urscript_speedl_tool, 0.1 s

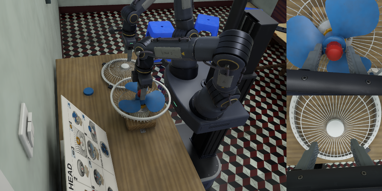R -17 746 1061, 0 100 -1, -27 0 96, 59. L 53 709 741, 0 100 -1, 24 -1 -97, 45. Base. Camera 1678, 6 70 71, 100 -9 0

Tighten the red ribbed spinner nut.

speedl(in_tool([0.000, 0.000, 0.000, 0.00, 0.00, 0.00]), a=5) # right
rq_move(117) # right
speedl(in_tool([0.000, 0.000, 0.000, 0.00, 0.00, 0.00]), a=5) # left
rq_move(151) # left
set_base([0.000, 0.000, 0.00])
